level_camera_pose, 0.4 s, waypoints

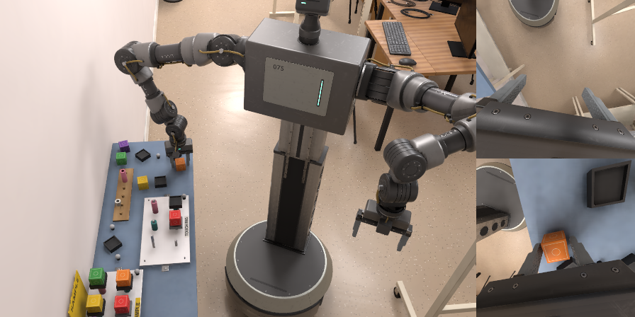R -225 1333 1339, 0 100 0, -97 0 -22, 54. L 396 988 710, 0 100 0, 93 0 -38, 110. Base. Camera 1359, 1 70 72, 100 -2 0
R444833585500600500403500478054 L599747427500600500593500462110 B500500500

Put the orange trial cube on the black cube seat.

R443833585500600500403500478014
